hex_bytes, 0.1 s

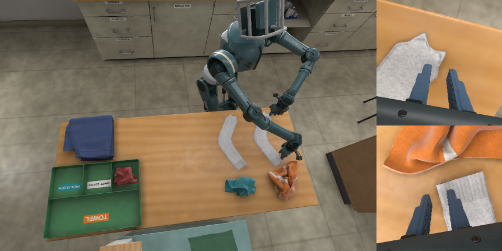R 733 1279 334, 13 96 -23, -87 0 -50, 24. L 706 1280 641, 0 100 0, 99 0 12, 24. Base. Camera 1323, 7 92 38, 100 -8 0

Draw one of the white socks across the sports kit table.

80B807855800800800C7F8097EE84C80480C800C78800800800
